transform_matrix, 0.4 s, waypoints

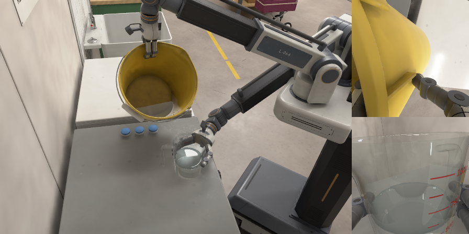R 318 616 73, -6 100 -6, 100 6 0, 102, tips 0 -59 145, 12 61 147, -12 60 147. L 591 501 364, 21 -12 -97, 82 -53 24, 0, tips 0 10 144, 12 -7 146, -12 -6 146. Camera -50 1234 867, 44 -63 -64, -82 -58 1
right matrix: -0.001 0.998 -0.062 0.318 0.058 0.062 0.996 0.616 0.998 -0.003 -0.058 0.073; gripper: 0.102; thumb: 0.000 -0.059 0.145; index: 0.012 0.061 0.147; middle: -0.012 0.060 0.147
left matrix: 0.538 0.815 0.213 0.591 0.843 -0.526 -0.117 0.501 0.016 0.242 -0.970 0.364; gripper: 0.000; thumb: 0.000 0.010 0.144; index: 0.012 -0.007 0.146; middle: -0.012 -0.006 0.146

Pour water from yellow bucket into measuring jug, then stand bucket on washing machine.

right matrix: 0.000 0.998 -0.063 0.318 0.058 0.063 0.996 0.616 0.998 -0.004 -0.058 0.074; gripper: 0.088; thumb: 0.000 -0.021 0.143; index: 0.012 0.028 0.147; middle: -0.012 0.026 0.146
left matrix: 0.763 0.646 -0.004 0.627 0.646 -0.763 0.022 0.440 0.011 -0.019 -1.000 0.345; thumb: 0.000 -0.013 0.132; index: 0.012 0.022 0.126; middle: -0.012 0.019 0.130
